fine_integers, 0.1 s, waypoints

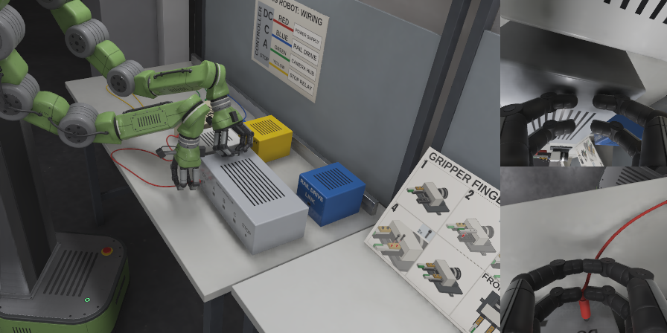R 513 -149 845, -11 -5 -99, -45 89 0, 0, tips 18 -5 131, 18 4 131, -18 7 130, -18 -10 129. L 670 -64 916, 40 -35 -85, 67 74 1, 15, tips 18 17 127, 18 -14 126, -18 -17 130, -18 17 130. Base. Camera 704 -1273 1726, 0 82 -57, 100 4 7
51291,-14851,84464,6941,-29440,420,0,1842,-503,13064,1842,429,13138,-1842,680,13017,-1842,-974,12882,67020,-6386,91620,9450,24311,-2577,1535,1825,1697,12701,1842,-1438,12645,-1842,-1701,13036,-1842,1663,13013,0,0,0

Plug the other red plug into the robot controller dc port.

51789,-14644,84101,6944,-29439,429,66,1842,1118,11770,1842,-2130,11025,-1842,-1600,11254,-1842,1201,11347,66592,-6231,89724,9463,24407,-2650,1913,1825,1798,12997,1842,-1736,13043,-1842,-1642,13005,-1842,1615,12999,32,12,-7
